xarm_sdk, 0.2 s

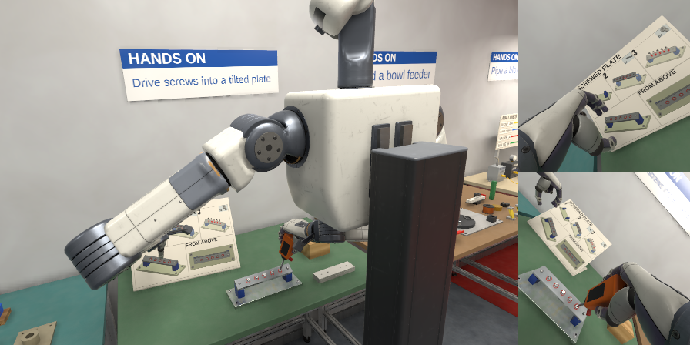R 331 9 201, 48 -1 -88, 86 22 47, 36, tips 10 22 124, 20 71 125, 4 75 125, -12 66 121, -28 68 109. L 557 397 196, 42 -3 -90, -90 7 -43, 50, tips 15 -14 124, 23 -79 126, 6 -79 125, -10 -40 66, -21 -39 59. Base. Camera -455 463 701, 88 -40 -26, -43 -90 -5
right.set_servo_cartesian([331.2, 9.0, 200.5, 152.0, 6.3, 100.7])
right.set_gripper_position(315)
right.move_thumb(9.6, 22.4, 123.7)
right.move_index(20.3, 71.4, 125.3)
right.move_middle(4.4, 74.6, 125.5)
right.move_ring(-12.1, 66.4, 121.5)
right.move_little(-27.8, 68.0, 109.2)
left.set_servo_cartesian([556.8, 396.6, 195.8, -154.8, 0.3, -94.4])
left.set_gripper_position(443)
left.move_thumb(14.8, -14.1, 124.2)
left.move_index(23.2, -79.1, 125.6)
left.move_middle(6.0, -79.1, 125.0)
left.move_ring(-9.7, -40.4, 66.0)
left.move_little(-21.3, -39.0, 59.4)
base.move(0.0, 0.0, 0.0)

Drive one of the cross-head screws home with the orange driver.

right.set_servo_cartesian([336.7, 5.8, 192.3, 152.2, 6.7, 100.4])
right.set_gripper_position(172)
right.move_thumb(19.5, 65.5, 106.0)
right.move_index(19.8, 46.7, 117.4)
right.move_middle(4.8, 58.0, 121.3)
right.move_ring(-12.4, 65.2, 121.9)
right.move_little(-27.7, 67.8, 109.2)
left.set_servo_cartesian([559.4, 396.7, 194.6, -155.0, 0.3, -94.4])
left.set_gripper_position(445)
left.move_thumb(14.7, -14.1, 124.2)
left.move_index(23.2, -78.9, 125.6)
left.move_ring(-9.8, -40.4, 65.5)
left.move_little(-21.1, -39.1, 59.4)
base.move(0.0, -0.1, 0.0)
